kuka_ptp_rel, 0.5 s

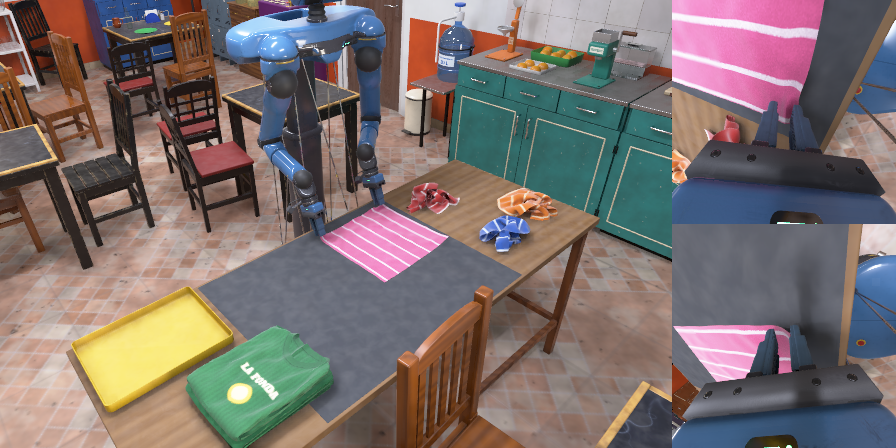R joints 11 -39 128 5 -67 -102, 281 -236 832, 39 0 -92, -92 0 -39, 20. L joints -48 -31 125 -17 -78 139, 276 97 831, 39 0 -92, -92 0 -39, 20. Torso joints 720. Base. Camera 1609 -1225 1981, -65 52 -56, 65 76 -3

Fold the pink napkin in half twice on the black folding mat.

R: PTP_REL {A1 -2.31, A2 3.42, A3 4.92, A4 -1.89, A5 -12.45, A6 3.29}
R: GRIP(40.0)
L: PTP_REL {A1 5.62, A2 2.63, A3 5.02, A4 4.83, A5 -8.96, A6 -7.80}
L: GRIP(40.1)
